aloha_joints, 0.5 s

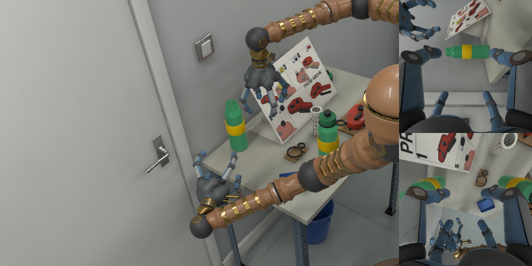R joints 26 83 -88 94 83 -93 -82, 697 -32 272, 0 0 -100, -86 50 0, 104, tips 0 -62 179, 62 0 179, 0 61 179, -62 0 179. L joints -23 39 87 72 45 -116 -59, 745 218 127, 45 -89 0, -63 -32 -71, 149, tips 0 85 179, 85 0 179, 0 -84 178, -85 0 179. Torso joints 439. Base. Camera -222 1047 1363, 60 -48 -64, -73 -66 -19
[-0.406, 0.675, 1.521, 1.259, 0.777, -2.024, -1.023, 0.76, 0.000, 0.085, 0.179, 0.085, 0.000, 0.179, 0.000, -0.084, 0.178, -0.085, 0.000, 0.179, 0.456, 1.449, -1.533, 1.648, 1.444, -1.616, -1.429, 0.53, 0.000, -0.062, 0.179, 0.062, 0.000, 0.179, 0.000, 0.061, 0.179, -0.062, 0.000, 0.179, 0.439, 0.000, 0.000, 0.000]

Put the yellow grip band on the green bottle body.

[-0.414, 0.676, 1.522, 1.263, 0.779, -2.019, -1.020, 0.76, 0.000, 0.085, 0.178, 0.085, 0.000, 0.178, 0.000, -0.084, 0.178, -0.085, 0.000, 0.179, 0.505, 1.443, -1.564, 1.713, 1.443, -1.595, -1.773, 0.54, 0.000, -0.062, 0.179, 0.062, 0.000, 0.179, 0.000, 0.062, 0.179, -0.062, 0.000, 0.179, 0.438, 0.000, 0.000, 0.000]
